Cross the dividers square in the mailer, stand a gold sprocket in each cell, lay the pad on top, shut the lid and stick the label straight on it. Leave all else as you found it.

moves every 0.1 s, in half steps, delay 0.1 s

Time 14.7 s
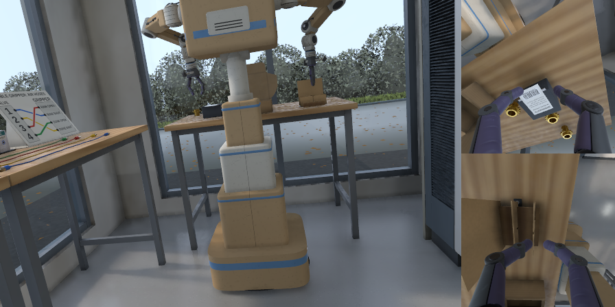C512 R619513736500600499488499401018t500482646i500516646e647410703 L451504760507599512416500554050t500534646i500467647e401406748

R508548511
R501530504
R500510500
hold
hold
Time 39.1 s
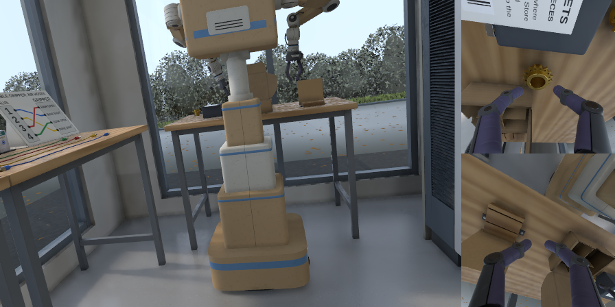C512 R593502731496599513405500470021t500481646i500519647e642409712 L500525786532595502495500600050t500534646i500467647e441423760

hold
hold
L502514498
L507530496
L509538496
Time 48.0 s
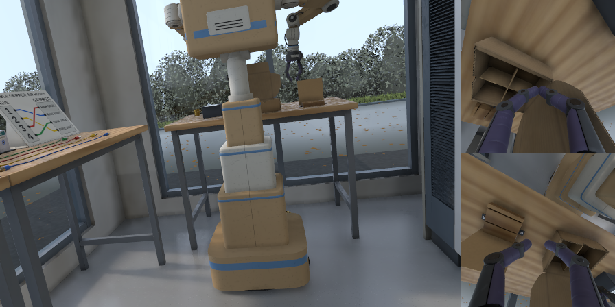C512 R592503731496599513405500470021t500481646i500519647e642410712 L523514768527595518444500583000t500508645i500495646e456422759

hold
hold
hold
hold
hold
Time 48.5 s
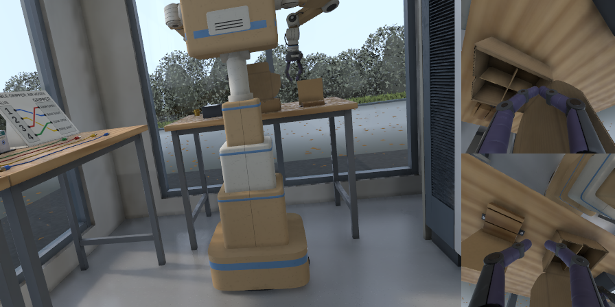C512 R592503731496599513405500470021t500481646i500519647e642410712 L523514768527595518444500583000t500508645i500495646e456422759

hold
hold
hold
hold
hold
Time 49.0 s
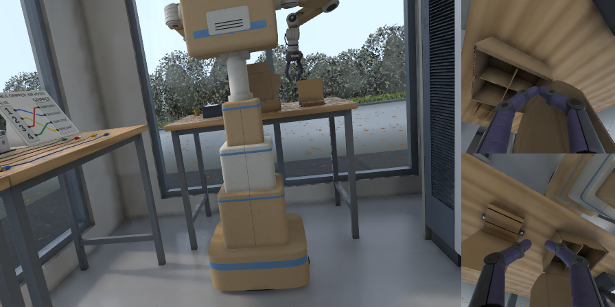C512 R592503731496599513405500470021t500481646i500519647e642410712 L523514768527595518444500583000t500508645i500495646e456422759

hold
hold
hold
Li500504499
hold
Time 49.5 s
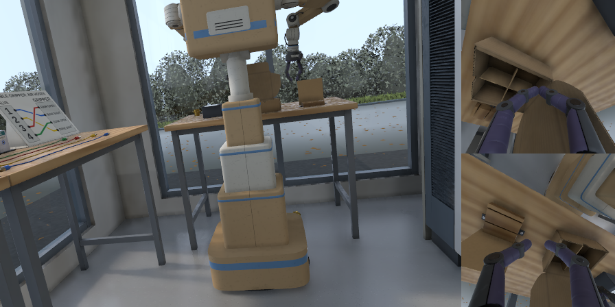C512 R592503731496599513405500470021t500481646i500519647e642410712 L523514768527595518444500583000t500508645i500495646e456422759

hold
hold
hold
hold
hold
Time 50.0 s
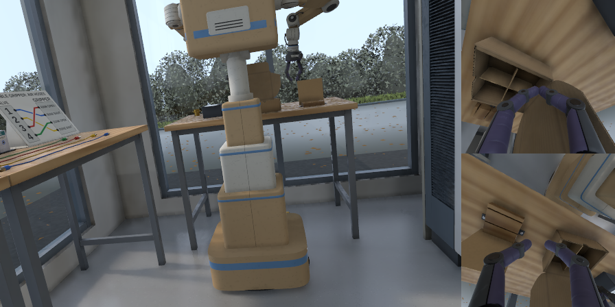C512 R592503731496599513405500470021t500481646i500519647e642410712 L523514768527595518444500583000t500508645i500495646e456422759

hold
hold
hold
hold
hold
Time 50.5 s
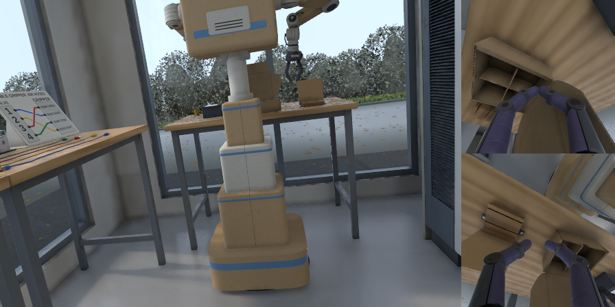C512 R592503731496599513405500470021t500481646i500519647e642410712 L523514768527595518444500583000t500508645i500495646e456422759

hold
hold
hold
hold
hold
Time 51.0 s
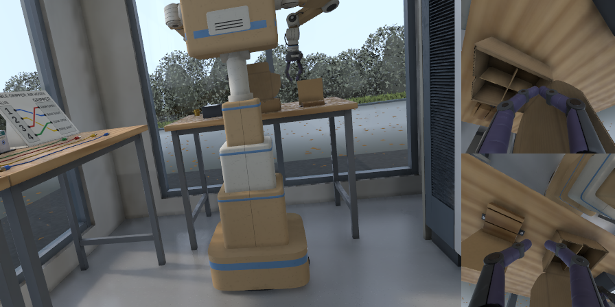C512 R592503731496599513405500470021t500481646i500519647e642410712 L523514768527595518444500583000t500508645i500495646e456422759

hold
hold
hold
Li500503498
hold
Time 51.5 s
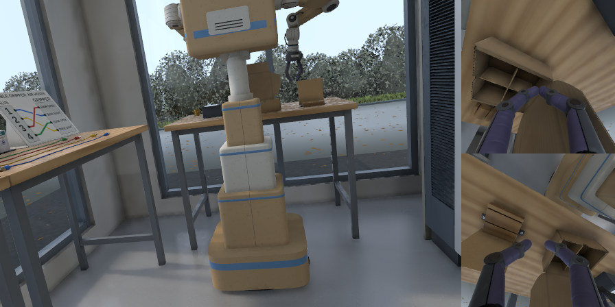C512 R592503731496599513405500470021t500481646i500519647e642410712 L523514768527595518444500583000t500508645i500495646e456422759

hold
Li500503499
hold
hold
hold
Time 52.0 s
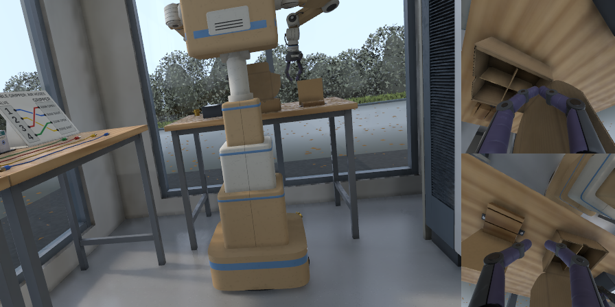C512 R592503731496599513405500470021t500481646i500519647e642410712 L523514768527595518444500583000t500508645i500495646e456422759

hold
hold
hold
hold
hold
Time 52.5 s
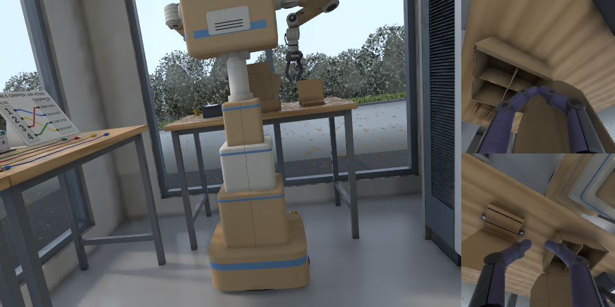C512 R592503731496599513405500470021t500481646i500519647e642410712 L523514768527595518444500583000t500508645i500495646e456422759

hold
hold
hold
hold
hold
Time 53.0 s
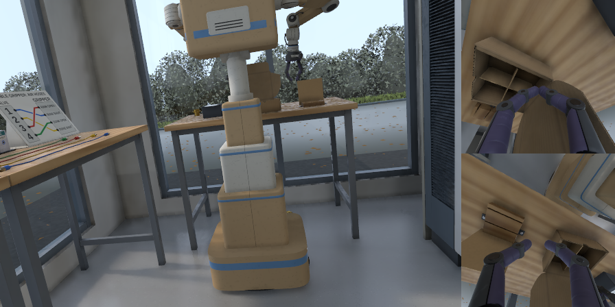C512 R592503731496599513405500470021t500481646i500519647e642410712 L523514768527595518444500583000t500508645i500495646e456422759

Li500504498
hold
hold
Li500504499
hold
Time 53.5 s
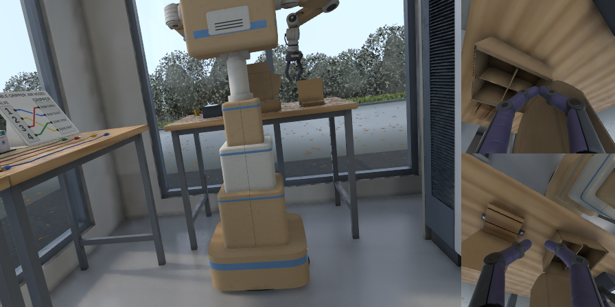C512 R592503731496599513405500470021t500481646i500519647e642410712 L523514768527595518444500583000t500508645i500495646e456422759

hold
hold
hold
hold
hold
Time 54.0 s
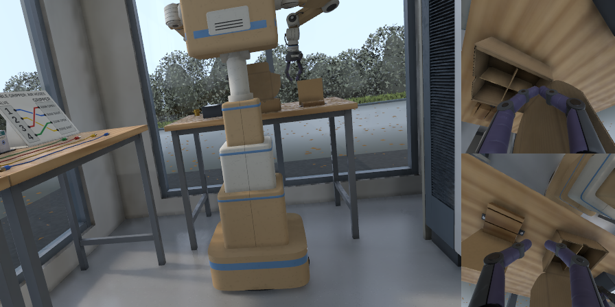C512 R592503731496599513405500470021t500481646i500519647e642410712 L523514768527595518444500583000t500508645i500495646e456422759

hold
hold
hold
Li500503498
hold
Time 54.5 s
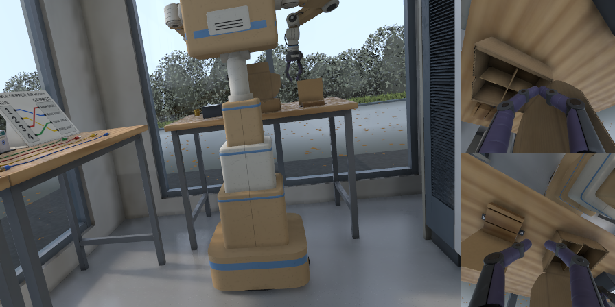C512 R592503731496599513405500470021t500481646i500519647e642410712 L523514768527595518444500583000t500508645i500495646e456422759

hold
hold
hold
hold
hold
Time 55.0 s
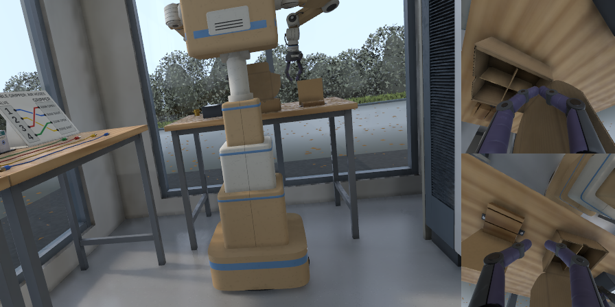C512 R592503731496599513405500470021t500481646i500519647e642410712 L523514768527595518444500583000t500508645i500495646e456422759

hold
hold
hold
hold
hold
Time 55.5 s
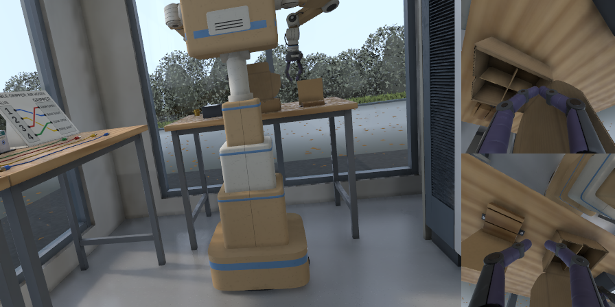C512 R592503731496599513405500470021t500481646i500519647e642410712 L523514768527595518444500583000t500508645i500495646e456422759

hold
R496506472498490498500 L460486463497496505500i500503499
R495516448495480497500 L423474426492492510500t500506501i500495501
R495518438495478497500 L409472415492494512500t500522502i500477502
R495518436495478497500 L405478414490496512500t500533501i500464501
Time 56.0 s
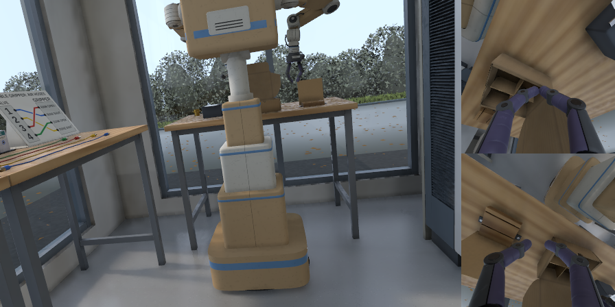C512 R592505724496599511408500461021t500481646i500519647e642411711 L513511758522596516441500581003t500512646i500492646e451420760

R495520438495478497500 L399486419491502514500t500527500i500469500e464486503
R497522437495478497500 L396494423491508514500e462488502
R498524439496478499500 L393502426491512514500t500504499e457498499
R497528444495480497500 L392508430491516514500i500498499e454504495
R497532445495482497500 L392512430491518514500e451512492
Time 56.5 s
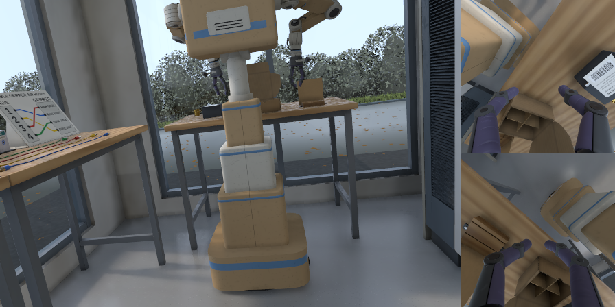C512 R592512708496600506418500443021t500481646i500519647e643419708 L486509738512599509446499584068t500543646i500458647e440418761

R497536447497482496500 L390514431491518514500
R498540449497484496500 L394522430493518514500
R499544453498486498500 L400532431494514511500t500499500i500501500
R499546455498488498500 L407548434495510507500
R499544457498490498500 L418562437497506505500
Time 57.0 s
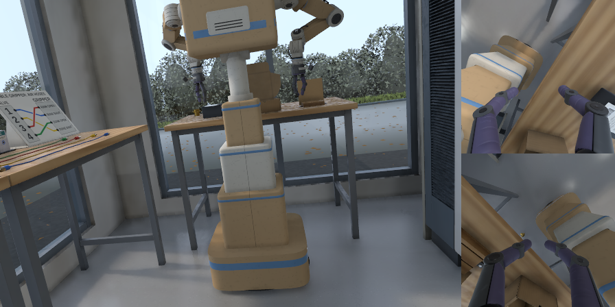C512 R592524695499600502427500432021t500481646i500519647e643430703 L458516720502600501459500591067t500542646i500458647e425426757

R497544458498490498500 L424576438498502502500e362570396
R498542462500490498500 L431574445
R499524476500492498500e506518468 L453544469
R500508490e504510481 L480516490502500500500
Re503502493
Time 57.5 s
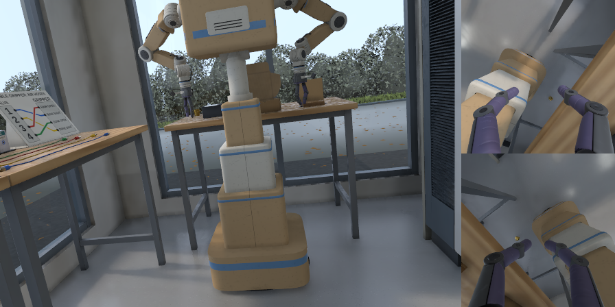C512 R591534686501600500433501426021t500481646i500519647e644438694 L441532707499600500461500592066t500542646i500459647e396439734

hold
R500498498
L499498496
hold
hold
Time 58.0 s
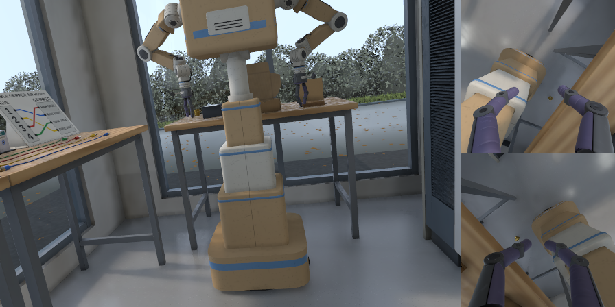C512 R592534686500600500433500426021t500481646i500519647e644439693 L441532707500600500461500592066t500542646i500459647e394439732

hold
B498499496
B494496490
B489493482
B484491475
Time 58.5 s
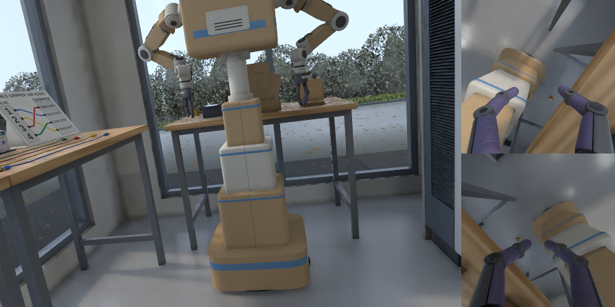C512 R592534683501600500432500427021t500481646i500519647e645439690 L442532707500600500463500593066t500542646i500459647e396439732

B479489468
B475487461
B470485454
B467483448
B463481442
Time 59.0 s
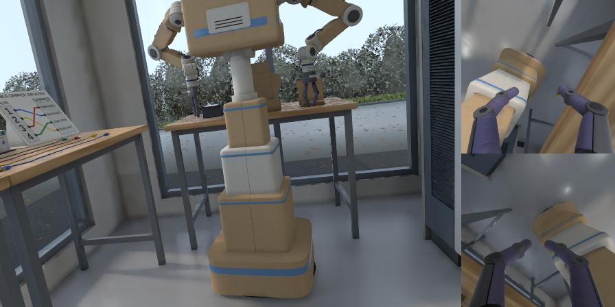C512 R597534657500600500422500438021t500481646i500519647e650439659 L452532702500600500476500597066t500542646i500459647e408439734

B458479436
B456477433
B454476429
B451476425
B448475420
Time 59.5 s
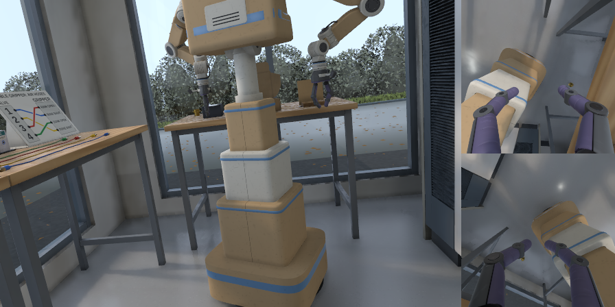C512 R598534616500600500410500456021t500481646i500519647e649439603 L467532692500600500498500600066t500542646i500459647e433439733

B447474418
B446474417
B445474416
R498498500 B444473416
B445473417
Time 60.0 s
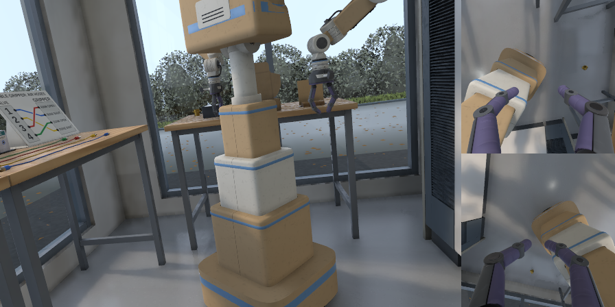C512 R581534556500600500401500489021t500481646i500519647e628439533 L484532672500600500532500595066t500542646i500459647e462439723

B447474418
B448475419
B448475420
B451476425
B453477429
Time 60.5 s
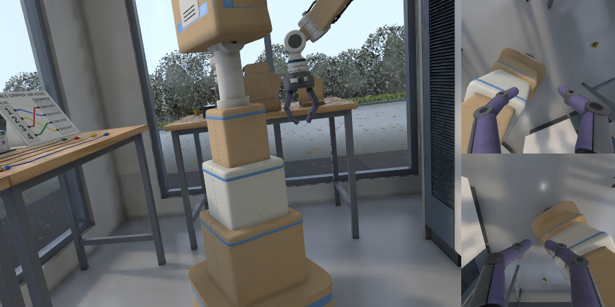C512 R550534509500600500402500520021t500481646i500519647e587439473 L492532650500600500559500580066t500542646i500459647e487439705

B456478432
B459479436
B462481442
B466483448
B470484453
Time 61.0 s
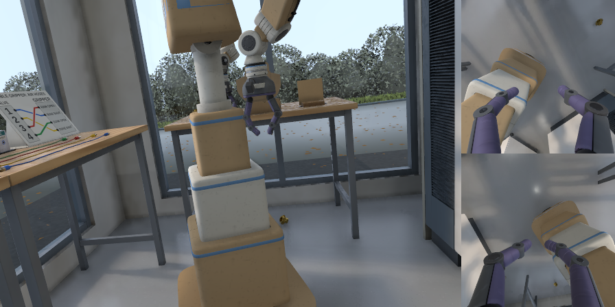C512 R519534483500600500409500541021t500481646i500519647e542439435 L493532633500600500576500566066t500542646i500459647e502439685

B475486461
B480489468
B484491475
B488494482
B493497489
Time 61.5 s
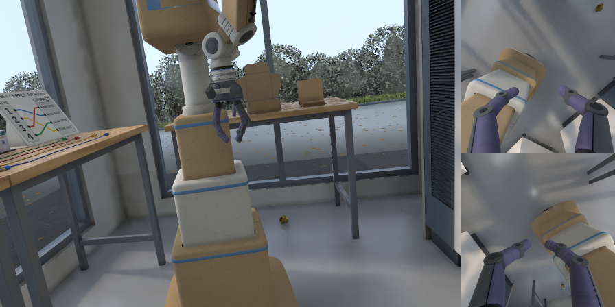C512 R496534469500600500416500554021t500481646i500519647e513439419 L492532621500600500584500554066t500542646i500459647e509439672

hold
hold
R553490509502510498500 L527514533502486491500t500499500i500501500
R605484515503520495500 L555528566506470480500t500496500i500505500
R622482516503524495500 L566532582507466476500t500499500i500501500
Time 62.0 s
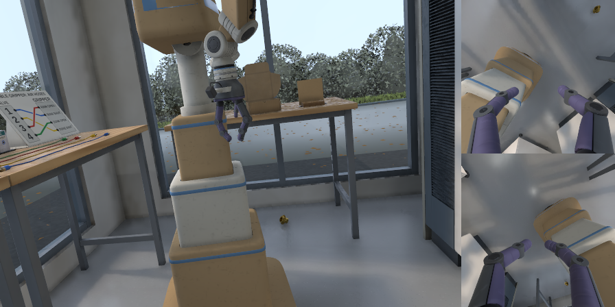C512 R502533470502600501419501559021t500481646i500519647e511438419 L496535625504600502581496558065t500541646i500459647e507438673

R626480517503524495500 L569532588507466474500
R626480517503524495500e550472526 L569532586507466474500
R624482515503524495500e549472529 L568532582507466474500
R626482515505524495500 L570532582507466474500
R628480516505524495500 L570532584507464474500
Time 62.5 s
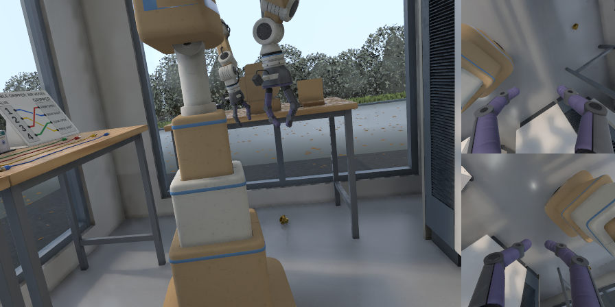C512 R536528474506600503435501576021t500481646i500519647e524430425 L515544648523596513556476579063t500540646i500460647e495433680

R622480518505522495500 L568530580507464474500
R624480517505524495500 L568532582507464474500e515524485
R624480515503524495500 L568532580507466476500
R615482515503522493500 L568532580507466476500
R569486508 L567532578507466476500
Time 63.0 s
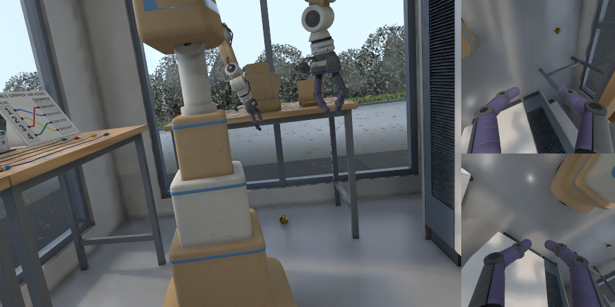C512 R571524479510599506453500588021t500481646i500519647e534427436 L534554671536589529521462590063t500540646i500460647e497438677

R521492502501504496500 L562530573508468478500
L536516544505480487500
L509502512503492493500
R495500497500500500500
L500496498
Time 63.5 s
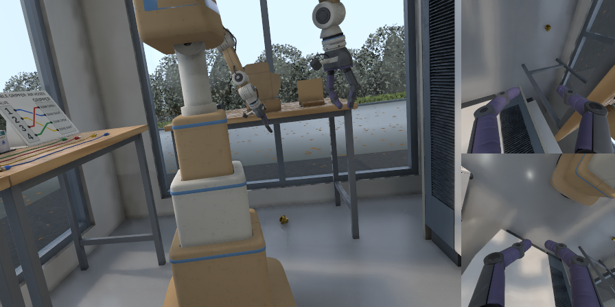C512 R576523480513599506456500590021t500481646i500519647e537427439 L545559683541582539499457590063t500540646i500460647e500447671

hold
R498500498 L500500498
R498506498e503510505 L498506498e500512498
R498514498e501522504 L498514498e494520499
R498522498e498532502 L498520498e492528502
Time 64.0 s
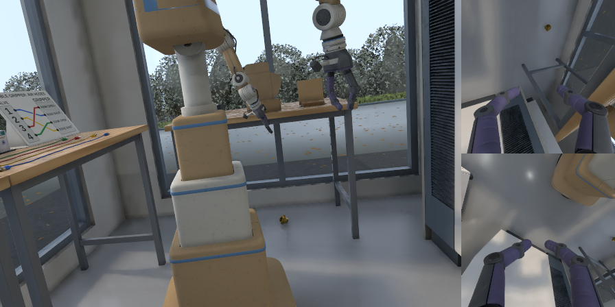C512 R576524480512599506456500590021t500481646i500519647e537428440 L545560683541582539499457590063t500540646i500460647e500448671

R498526498e498538502 L498526498e492534502
R498532498e500542502 L500530500e494538501
R500538498e498548502 L500536500e494544499
R500544498e499552504 L498544498e493550495
R498550498e499554504 L498548498e496554491
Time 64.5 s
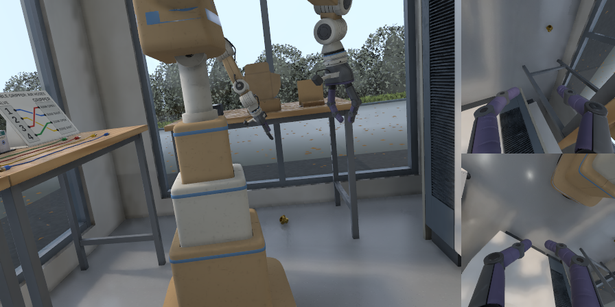C512 R577534480512599506456500590021t500481646i500519647e536438439 L545570683541582539499457590063t500540646i500460647e497457671

R498544498e499548504 L498542498e497548495
R498536498e500544502 L500536498e496542499
R498536498e500544502 L498536498e496542499
R496538499e500544502 L498536498e498542500
R498536498e500544502 L498534500e498542502
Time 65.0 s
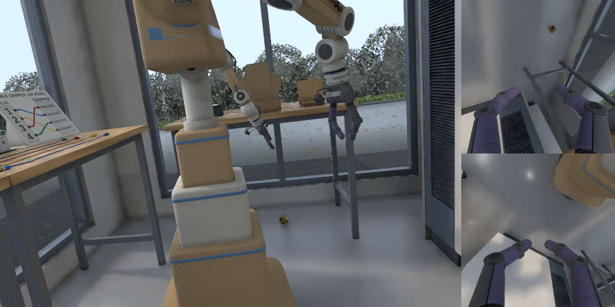C512 R576545480512599506456500590021t500481646i500519647e535451440 L545581683541582539499457590063t500540646i500460647e496470670

R498536498e500544502 L498536500e498542500
R498540500e501546504 L498540498e498544498
R498540500e503546504 L498538498e498544500
R498540498e500546502 L498538498e498544500
R498538498e500546502 L500538498e498544500
